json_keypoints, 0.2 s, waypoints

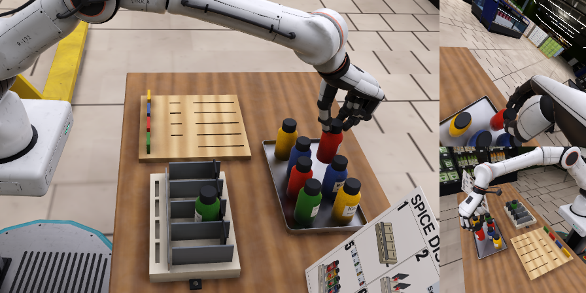R 854 8 1007, 0 1 -100, 88 47 0, 25, tips 22 42 176, 34 89 178, 8 88 178, -14 60 80, -31 60 72. Base. Camera 534 -839 1644, 5 76 -65, 100 -1 6
{"arm": {"points": [854.0, 6.9, 1127.1, 833.9, -3.0, 1007.1, 873.9, 18.2, 1007.2], "thumb": [21.6, 41.9, 175.9], "index": [33.7, 88.6, 177.8], "middle": [8.3, 88.5, 177.7], "ring": [-14.1, 60.3, 80.0], "little": [-31.1, 59.6, 72.1]}, "base": [0.0, 0.0, 0.000]}

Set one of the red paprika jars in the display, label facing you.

{"arm": {"points": [854.6, 7.5, 1146.5, 840.2, 2.7, 1026.4, 869.3, 12.8, 1026.5], "thumb": [24.2, 67.6, 168.3], "index": [31.6, 76.0, 173.8], "middle": [8.0, 76.3, 172.7], "ring": [-14.3, 60.6, 79.8], "little": [-30.3, 59.1, 72.7]}}
